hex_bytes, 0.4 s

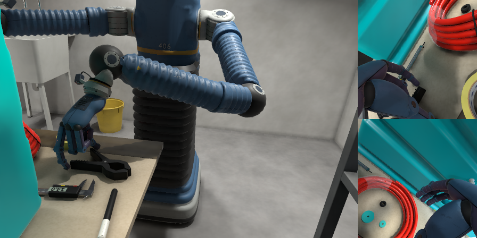R -512 175 634, 0 100 0, -14 0 -99, 116, tips 15 -27 139, 23 111 142, 6 111 142, -11 111 137. L -224 356 564, 0 100 1, 42 0 91, 58, tips 15 10 141, 15 -93 142, 6 -34 80, -9 -32 71. Camera 379, 2 41 91, 100 -4 0

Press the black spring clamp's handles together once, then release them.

8038018008008007FF0008008008008008008008008008008008008007FF7FE80E8008007FF86A8007F47FD7FF838801800800800800800800
